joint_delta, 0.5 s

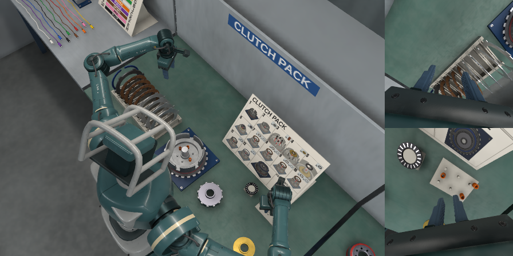R joints 93 64 -103 107 -92 79 -5, 432 -310 942, 0 0 -100, 75 -66 0, 20. L joints 105 73 -93 94 -85 101 -35, 439 429 1083, 0 0 -100, -83 -56 0, 58. Torso joints 429. Base. Camera -36 -442 2328, 27 40 -88, 82 -58 -1

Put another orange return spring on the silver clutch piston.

R456513471430479434424500 L498501499501499498500500 T502 B500500500
